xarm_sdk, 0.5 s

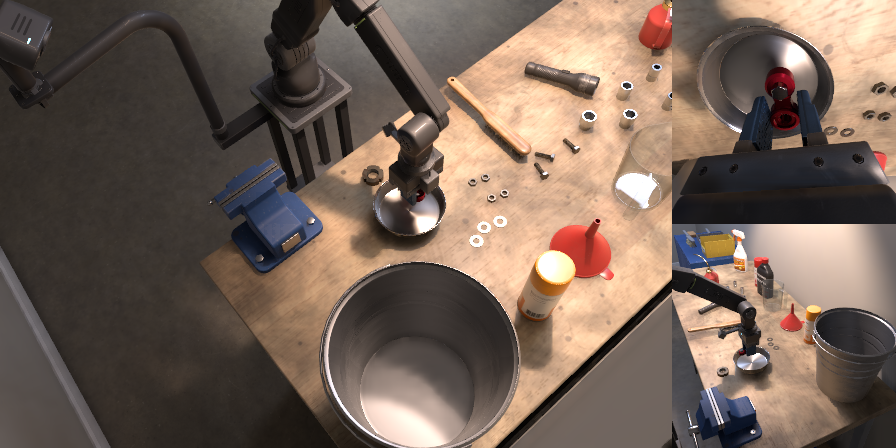R 441 -21 69, 0 1 -100, 0 100 1, 30. Camera 897 -462 1067, -44 24 -87, 62 78 -10
arm.set_servo_cartesian([440.7, -20.7, 68.7, 179.7, 0.2, -180.0])
arm.set_gripper_position(268)

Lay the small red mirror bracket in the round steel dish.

arm.set_servo_cartesian([443.3, -18.4, 31.6, 179.7, 0.1, -180.0])
arm.set_gripper_position(4)
